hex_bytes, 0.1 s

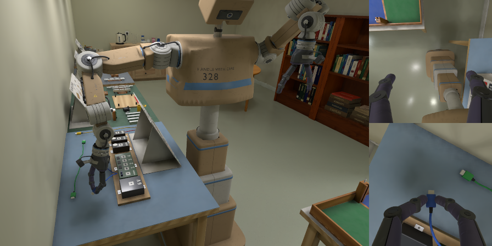R -319 637 728, -17 97 -19, -72 1 69, 12, tips 0 -13 146, 0 15 146. L 434 255 887, 0 100 0, -93 0 -36, 126, tips 0 75 146, 0 -74 147. Base. Camera 705, 2 43 90, 100 -4 0

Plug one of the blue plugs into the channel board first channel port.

7C88227F77EB76688DFFF8007CE8198008468267FC8027FE800800800000800800800800800800800800800
